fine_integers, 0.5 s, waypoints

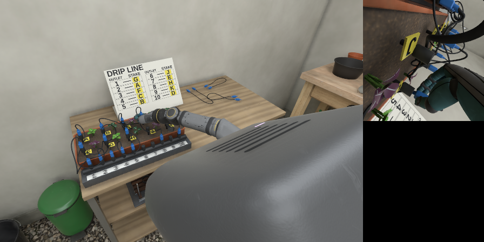R 687 118 972, 93 2 -36, -3 100 -2, 7, tips 8 29 104, 15 48 105, 3 49 105. Base. Camera -75 244 1544, 71 -32 -63, -40 -91 0
68650,11837,97153,-455,19434,-22,686,814,2938,10352,1524,4848,10512,348,4919,10532,0,0,0

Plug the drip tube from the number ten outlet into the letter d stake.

68755,11745,97026,-499,19475,-86,0,1595,5739,9050,1652,3034,9711,357,3845,10025,-6,-1,1
